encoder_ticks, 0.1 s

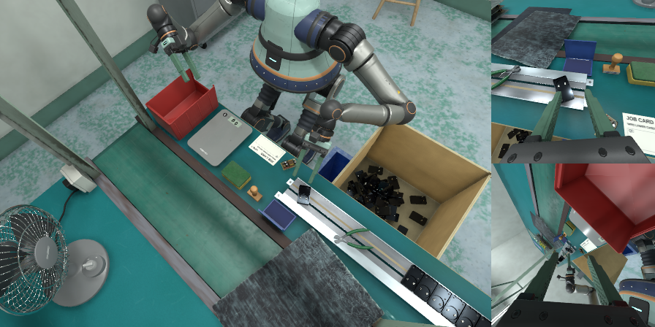R joints 46 31 -8 114 -91 98 113, 436 -120 225, 23 79 -57, -76 -22 -61, 58. L joints -8 59 11 138 -144 82 47, 429 374 83, 70 16 -69, 24 -97 2, 45. Torso joints 206. Camera 789 553 964, -27 -36 -89, -68 73 -9
2568,2403,1958,3347,1012,3159,3335,58,1961,2722,2176,3615,404,2983,2588,45,206

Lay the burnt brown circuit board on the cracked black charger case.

2568,2403,1958,3348,1011,3159,3336,58,1856,2717,2299,3643,521,2913,2450,42,206
